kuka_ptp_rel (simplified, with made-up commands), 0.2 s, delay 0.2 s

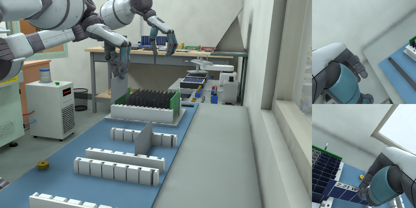R joints 151 33 -92 119 -108 102 -76, 686 -37 191, 9 -4 -100, 92 -38 10, 0, tips 22 50 153, 26 66 155, 9 55 79. L joints 151 65 -95 94 92 -71 16, 799 390 225, -1 0 -100, -97 26 1, 41, tips 22 -27 153, 30 -89 155, 6 -88 155. Torso joints 279. Base. Camera 885 -949 351, -8 96 -27, 100 9 2

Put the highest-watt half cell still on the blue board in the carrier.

R: PTP_REL {A1 -0.60, A2 -6.45, A3 -0.87, A4 -4.39, A5 -0.30, A6 1.56, A7 0.82}
L: GRIP(41.1)
